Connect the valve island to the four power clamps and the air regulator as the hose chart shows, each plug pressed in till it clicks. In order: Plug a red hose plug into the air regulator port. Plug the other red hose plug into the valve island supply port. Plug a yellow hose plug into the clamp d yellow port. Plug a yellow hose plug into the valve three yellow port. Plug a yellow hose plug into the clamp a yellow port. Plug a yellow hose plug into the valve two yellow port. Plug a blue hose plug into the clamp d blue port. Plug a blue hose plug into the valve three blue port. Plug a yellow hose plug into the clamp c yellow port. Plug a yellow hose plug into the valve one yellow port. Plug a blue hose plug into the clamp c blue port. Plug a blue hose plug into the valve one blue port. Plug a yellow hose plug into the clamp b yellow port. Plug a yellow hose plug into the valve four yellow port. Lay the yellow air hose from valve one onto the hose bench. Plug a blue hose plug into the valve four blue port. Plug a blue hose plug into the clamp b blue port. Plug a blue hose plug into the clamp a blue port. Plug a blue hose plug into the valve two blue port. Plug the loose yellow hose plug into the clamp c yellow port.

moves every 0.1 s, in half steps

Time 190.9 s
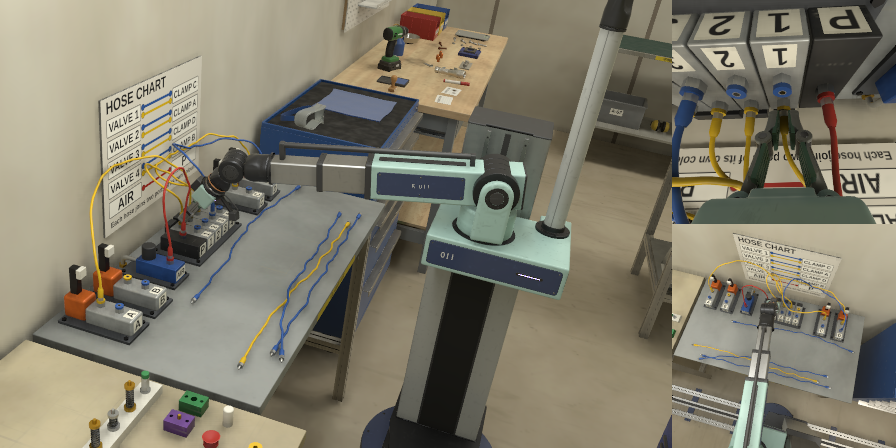C528 R420737679443581517471500404011e476688666

hold
hold
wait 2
R502500500
R506494500
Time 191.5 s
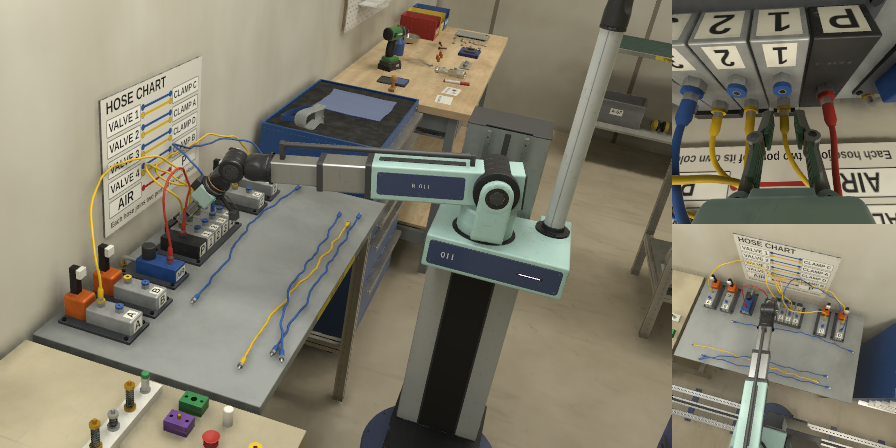C528 R420737679443581517471500404026e477688666

R512484498
R532456493500496498500
R552430486498490494500
R576402485498480486500
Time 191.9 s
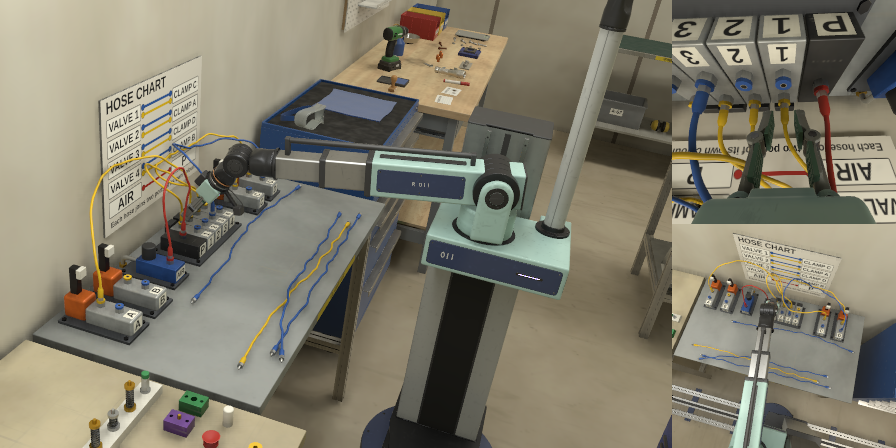C528 R424731678444581516473500404026e481683666

R594386487495472478500
R606382494495462470500
R614386502495456466500
R617398516499452462500
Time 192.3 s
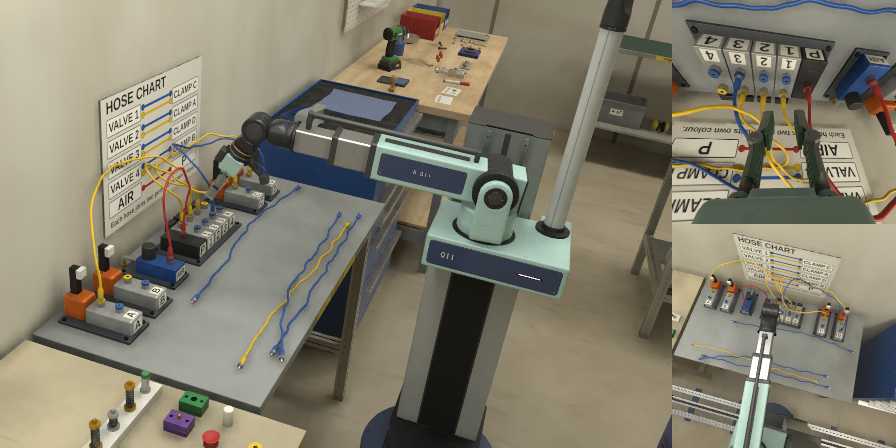C528 R440712677455589504491500400026e491663670

R619410526501450460500
R617424538503450460500
R614434546505450460500
R606446556509450462500
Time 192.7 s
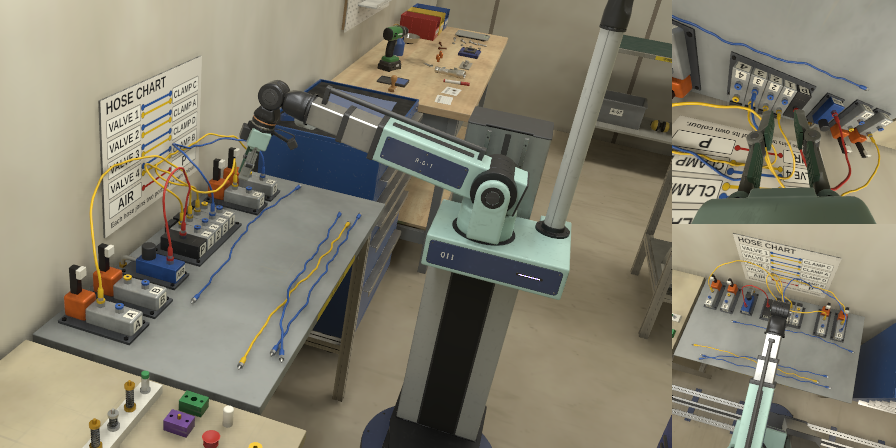C528 R460698682475597495520500402026e498648678

R598456563511450462500
R586464569515450461500
R577472575517450463500
R567480580519450465500
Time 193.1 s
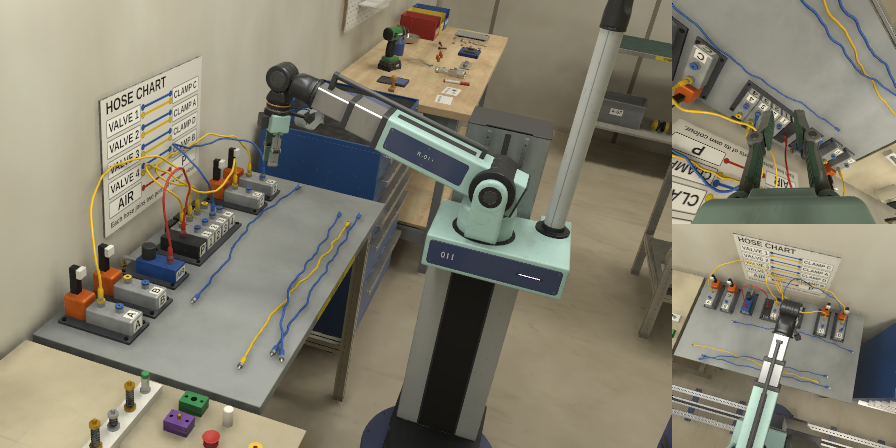C528 R475691693497600499547501412026e500641686

R561490584521452465500
R553498584525452467500
R547508584527452469500
R543522583529450471500
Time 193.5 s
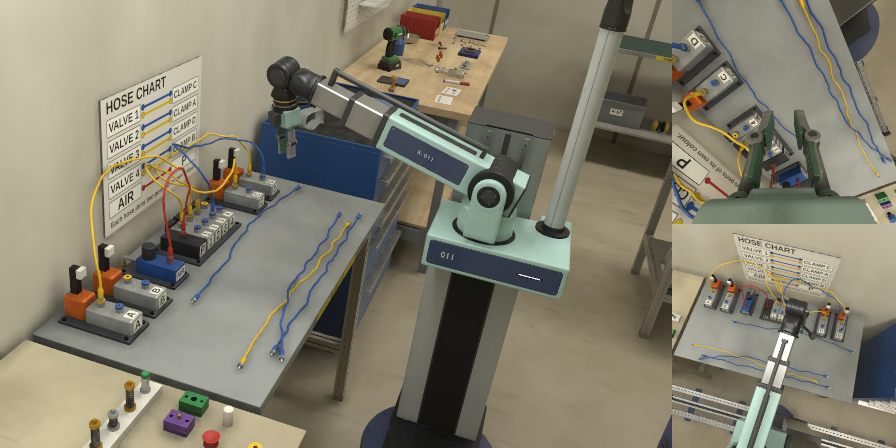C528 R485690706513598513569500428026e500640691

R543534579531450473500
R540550573533450477500
R542566567535450479500
R542590561535450481500
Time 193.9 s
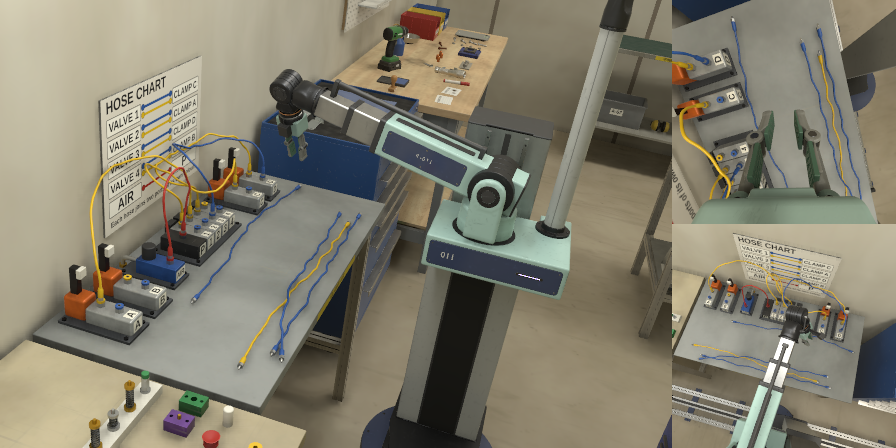C528 R492697719520592534587500450026e503650690

R542612555535450483500
R540632545536454487500
R537644535532460491500
R529642523524468495500
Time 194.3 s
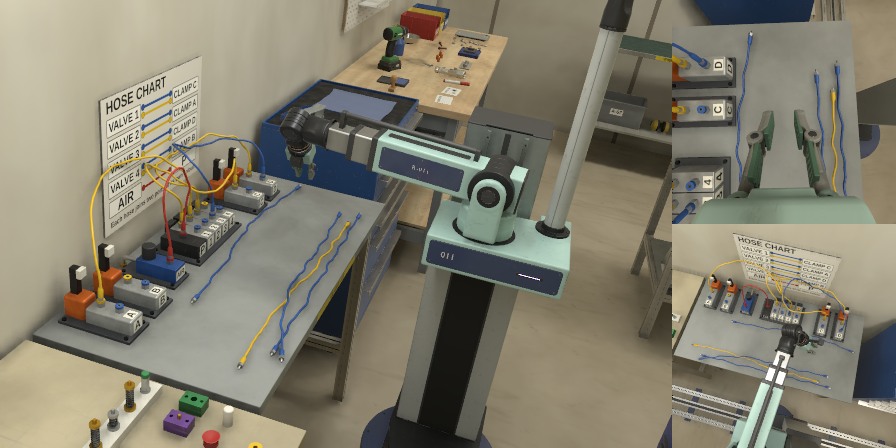C528 R498718727516582556597499474026e513671686

R520632513518476497500
R512608508
R506582502506492500500
R502552500
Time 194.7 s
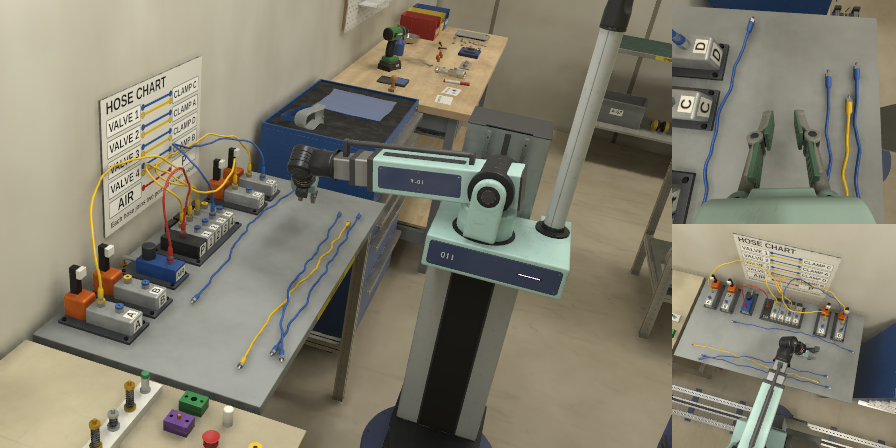C528 R501737729510577563599500484026e518689684

R500528500
R500512500
hold
hold
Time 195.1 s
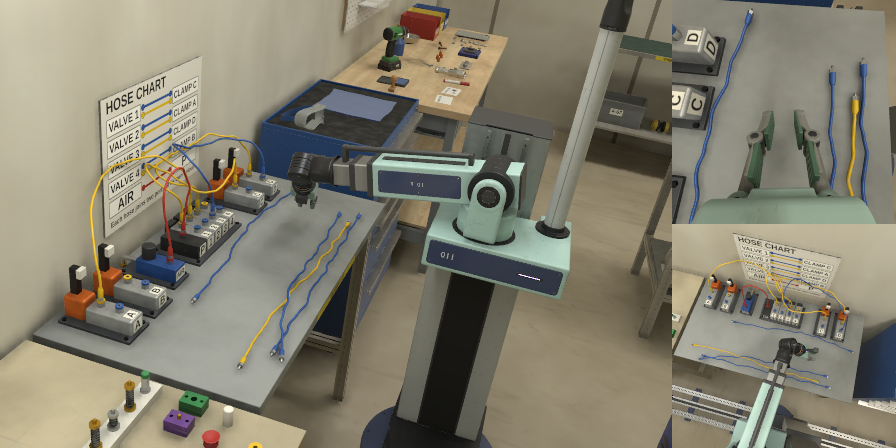C528 R501740729510576564599500485026e519692684

R500502500
hold
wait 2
R508500504502500500500
R518502511506502500500
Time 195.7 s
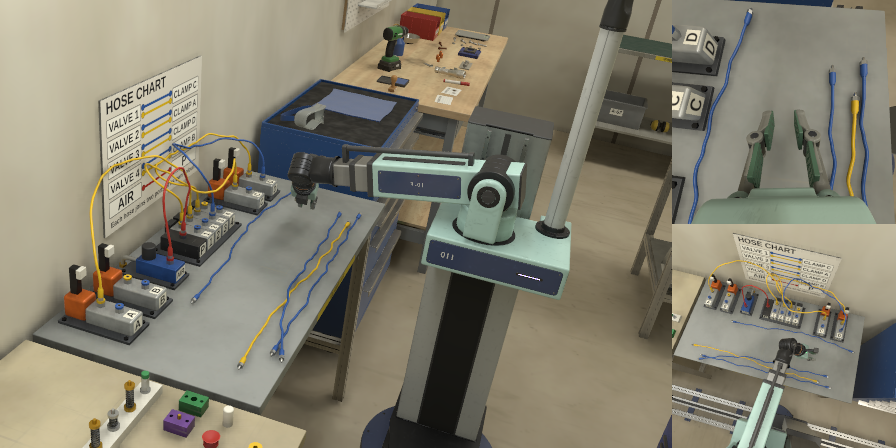C528 R502741729510576564599500485026e519692684

R543506525512504498500
R565510538518506497500
R582512549522508495500
R590516555524510495500
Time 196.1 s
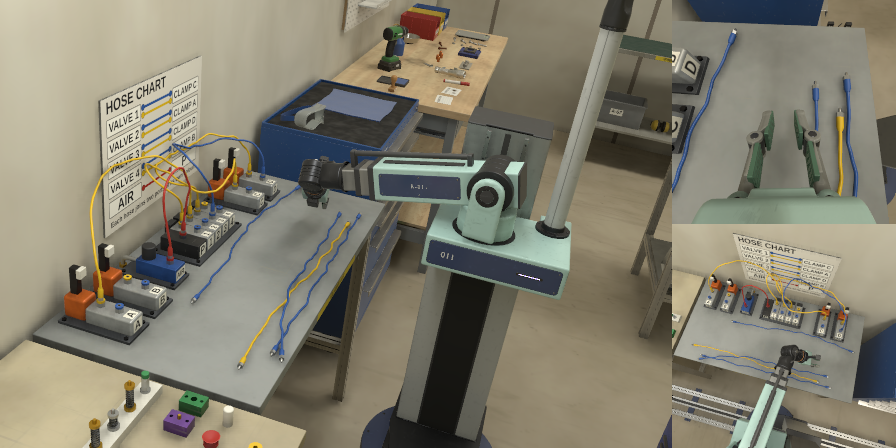C528 R512742735514569571598500481026e526696685

R586524557524508495500
R582532555524508495500
R566540548520506495500
R549546538514504496500
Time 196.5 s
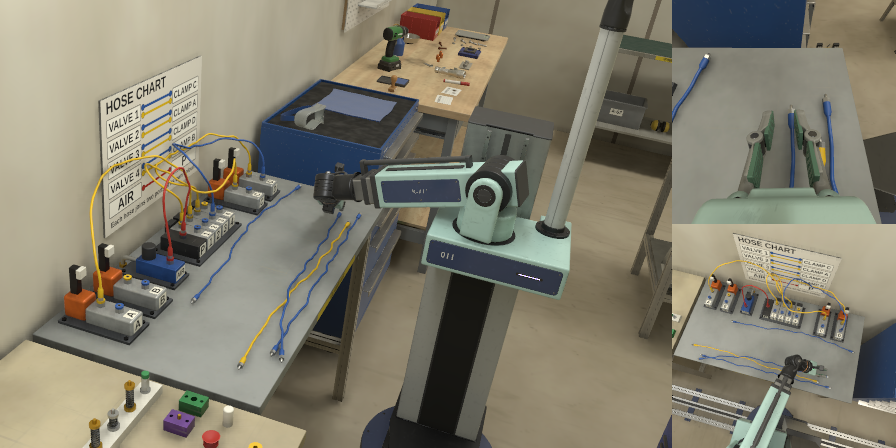C528 R525748744518559578597500477026e535704688

R529546525508504498500
R514538514
R506526506
R502514502
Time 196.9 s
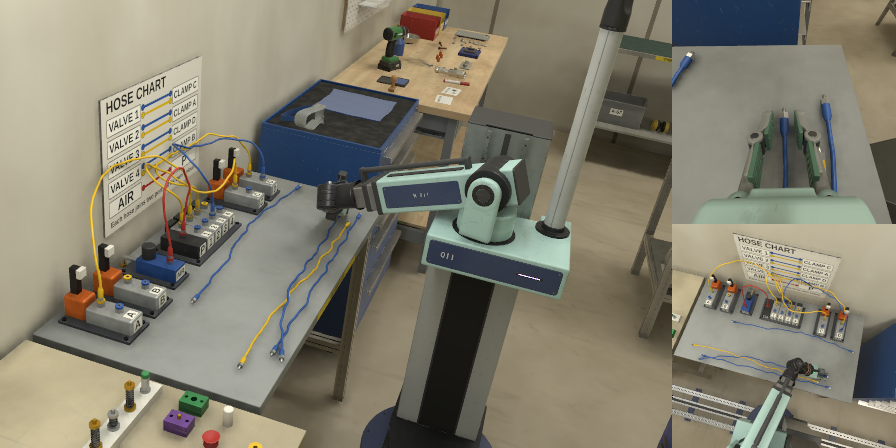C528 R528754747520557580597500476026e537711690

hold
hold
hold
R500502500500500500474
hold
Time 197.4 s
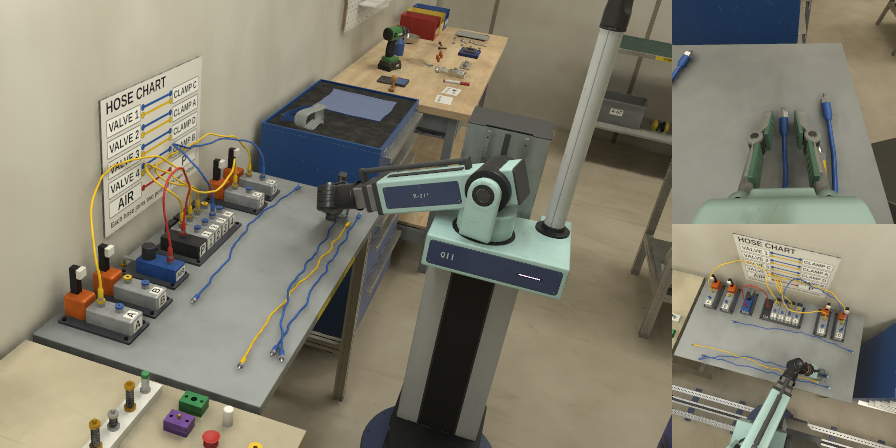C528 R528754747520557579597500476025e537712691

hold
R500500500
hold
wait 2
R500492500
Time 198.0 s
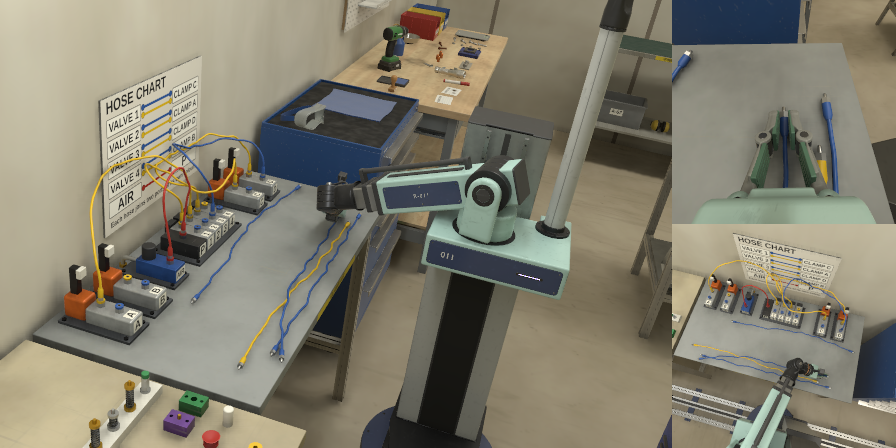C528 R528754747520557579597500476011e537712691

R500480500498502500500
R498448500492508502500
R496416498486516504500
R490388498478524507500
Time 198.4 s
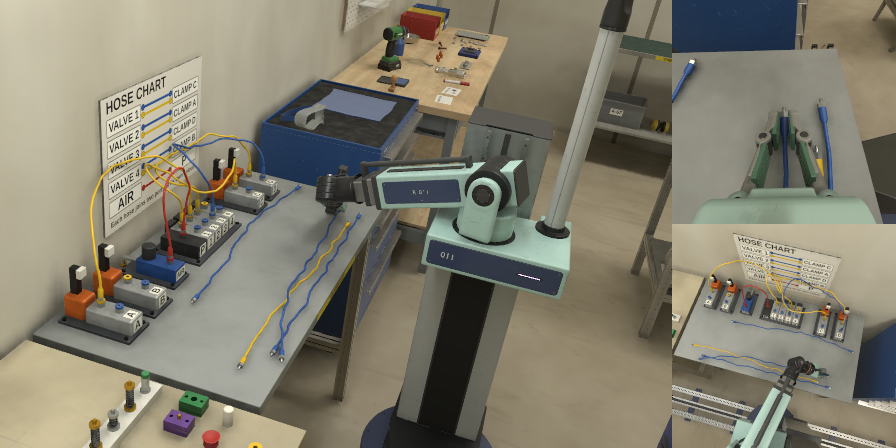C528 R528747747522560576596500472011e536705692

R486376496472530509500
R480372497466536513500
R474374495465540517500
R468382495463542519500
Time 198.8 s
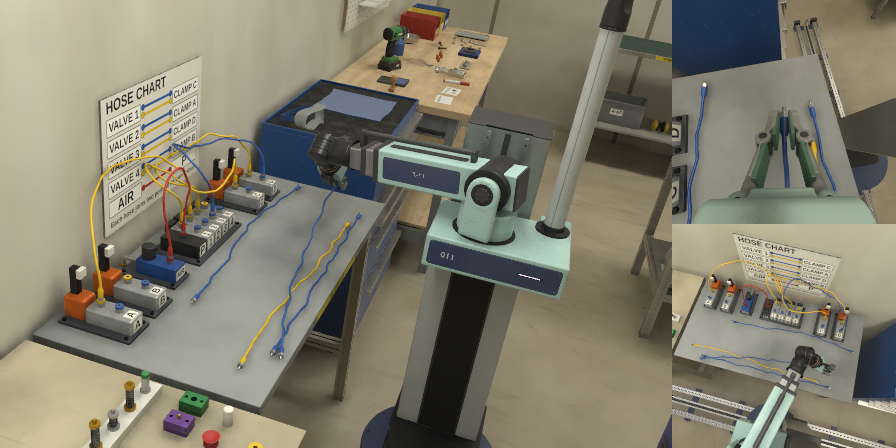C528 R525727746530575559589500454011e529682699

R464390495465542521500
R458402495465544525500
R454412496467544527500
R446424498467544529500
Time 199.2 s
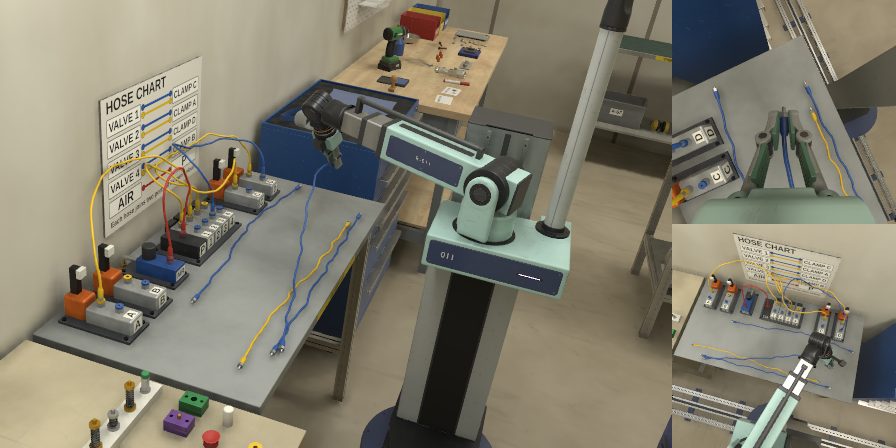C528 R518710745530588535575501434011e522662711

R442434498469544531500
R436444498471544533500
R434454498473544535500
R430462498477544537500
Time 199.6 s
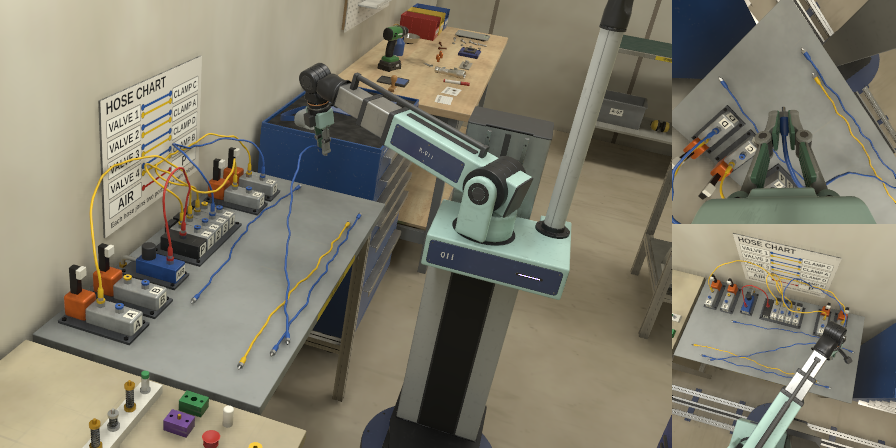C528 R508699745519597513556500417011e517649722

R426470498479544537500
R424478499481544539500
R424484499483544541500
R424492499485542543500
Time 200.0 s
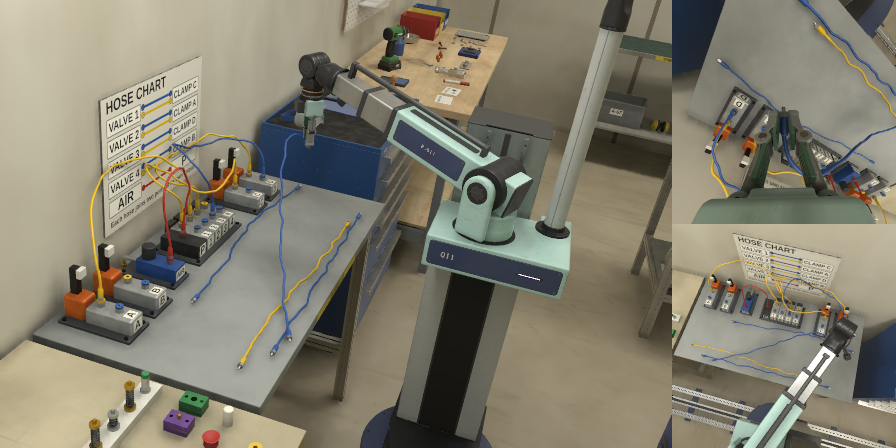C528 R496695744499600500534500406011e515644729

R424498499487542544500
R426508498491544544500
R430514498493544544500
R432522496497544544500
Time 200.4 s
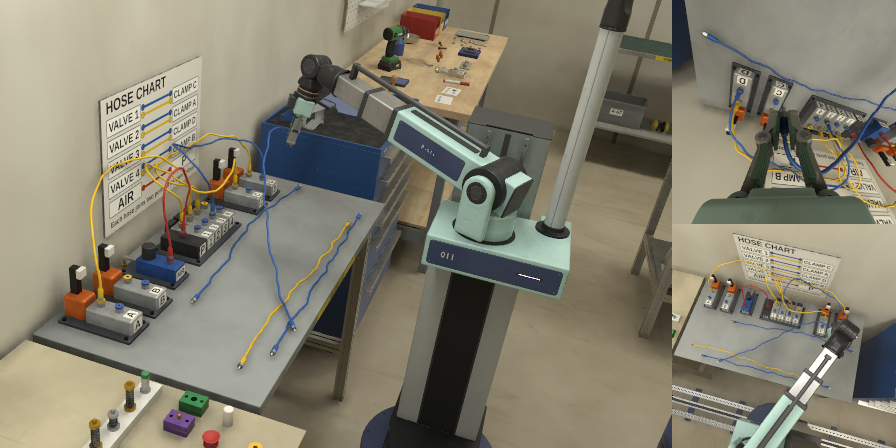C528 R483696744474597498509500400011e517646730

R436530496501544544500
R438544498503544544500
R440558498505542544500
R444586502507536538500
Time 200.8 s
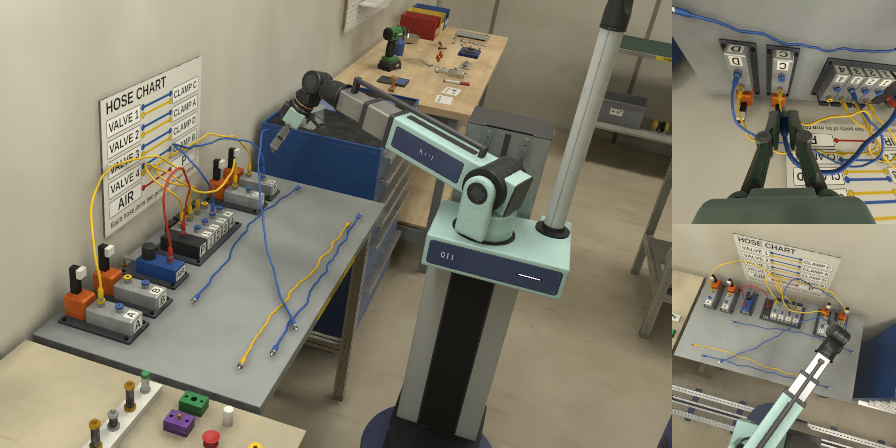C528 R473702744452587508484500401011e519656724

R450616504507528530500
R454630508507518518500
R456628509
R458604511
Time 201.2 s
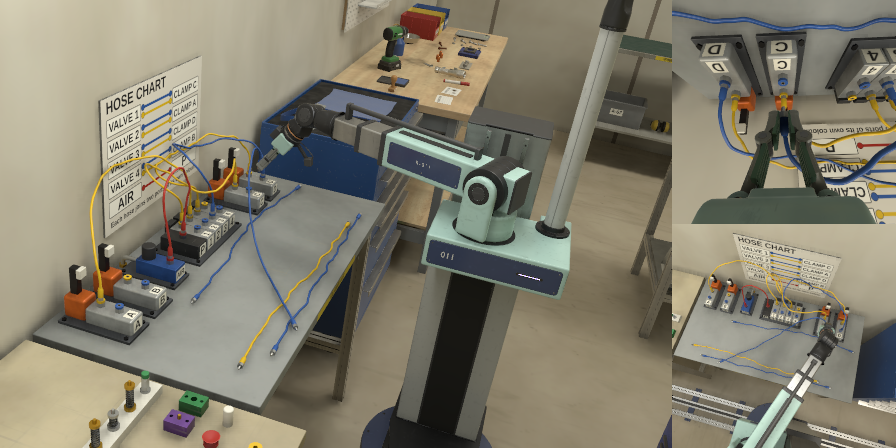C528 R464722745442580517471500404011e517676720

R462578511
R472548509500500500500
R482526505
hold
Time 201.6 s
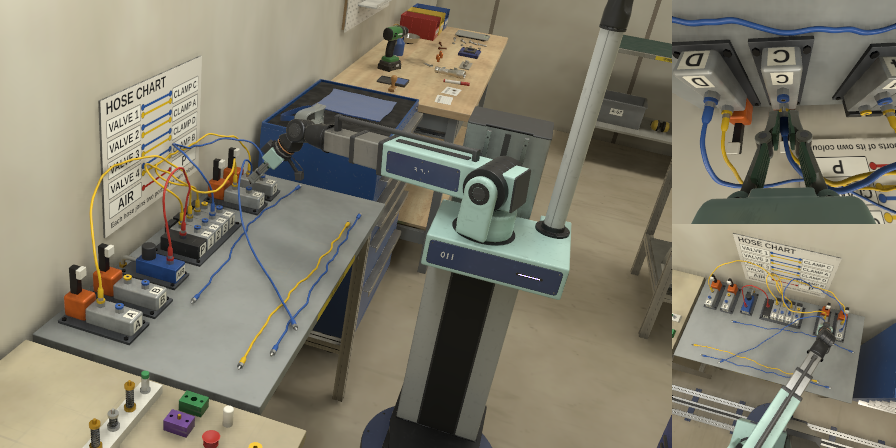C528 R459732747442580518471500404011e512684722

R496504500
hold
hold
hold
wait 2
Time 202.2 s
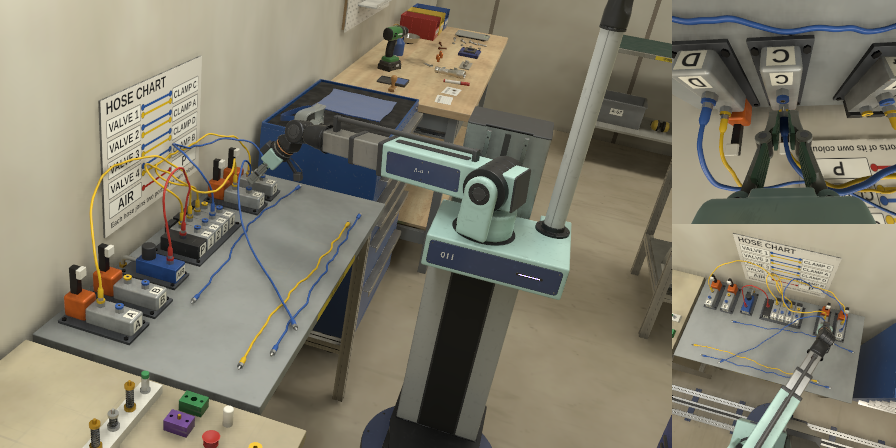C528 R458733747442580518471500404011e511685722

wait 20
R500502502
R500504502
R500510502498500496500
R500514502498500494500
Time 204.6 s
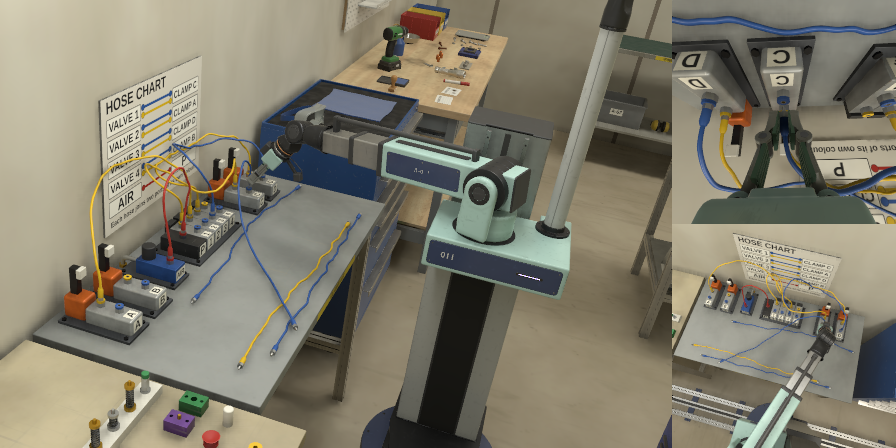C528 R458733747443580517471500404011e511685722

R500518502498500492500
R498520502498500492500
R498520500
R500524502498500494500
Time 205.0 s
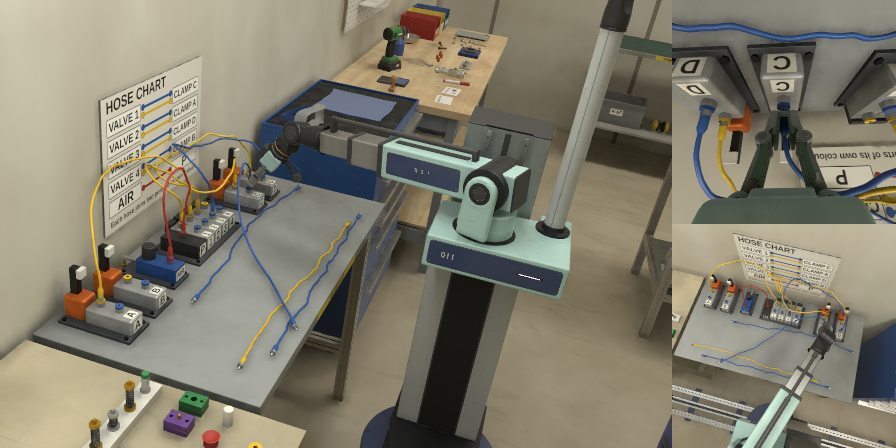C528 R458736747445582516471500404011e509686723

R500528502
R500530502498500494500
R500532502
hold
